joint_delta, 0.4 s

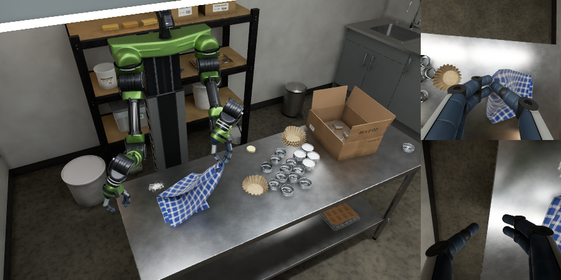R joints 20 30 98 -32 -102 -137, 580 -463 115, 0 2 -100, -22 97 2, 40, tips 0 -29 145, 12 28 147, -12 28 147. L joints -13 51 92 40 -109 120, 693 11 308, 34 -5 -94, -4 -100 4, 0, tips 0 9 146, 12 -6 147, -12 -6 147. Torso joints 625. Camera 1586 -471 1241, -70 33 -63, 43 90 0

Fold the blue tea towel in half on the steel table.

R500500500500500500501t500500500i500500500m500500500 L532513508527486481501t500481491i500514493m500514493
